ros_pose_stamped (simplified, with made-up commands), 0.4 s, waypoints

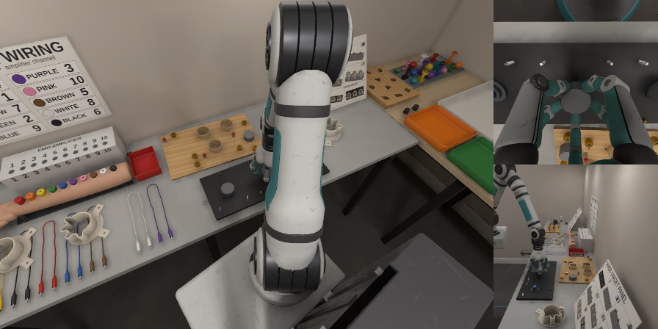R 377 -242 51, 0 0 -100, 91 41 0, 43, tips 0 -29 145, 28 -9 145, 18 24 145, -18 23 145, -28 -9 145. Base. Head -37 54. Camera 0 141 816, 47 -36 -81, -60 -80 0
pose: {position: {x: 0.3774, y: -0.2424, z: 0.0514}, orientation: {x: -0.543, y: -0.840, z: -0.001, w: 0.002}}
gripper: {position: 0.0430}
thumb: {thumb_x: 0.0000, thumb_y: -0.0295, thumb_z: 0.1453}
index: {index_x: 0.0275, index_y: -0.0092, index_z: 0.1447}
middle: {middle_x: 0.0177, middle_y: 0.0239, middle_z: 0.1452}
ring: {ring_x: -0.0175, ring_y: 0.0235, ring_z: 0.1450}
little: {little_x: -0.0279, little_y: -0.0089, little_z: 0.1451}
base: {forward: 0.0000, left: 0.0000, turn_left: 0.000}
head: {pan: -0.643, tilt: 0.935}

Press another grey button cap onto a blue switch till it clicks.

pose: {position: {x: 0.3780, y: -0.2410, z: 0.0519}, orientation: {x: -0.543, y: -0.840, z: 0.000, w: 0.001}}
gripper: {position: 0.0286}
thumb: {thumb_x: 0.0000, thumb_y: -0.0110, thumb_z: 0.1360}
index: {index_x: 0.0045, index_y: -0.0014, index_z: 0.1327}
middle: {middle_x: 0.0009, middle_y: 0.0027, middle_z: 0.1312}
ring: {ring_x: -0.0019, ring_y: 0.0028, ring_z: 0.1314}
little: {little_x: -0.0029, little_y: -0.0026, little_z: 0.1321}
base: {forward: 0.0000, left: -0.0002, turn_left: 0.000}
head: {pan: -0.640, tilt: 0.933}
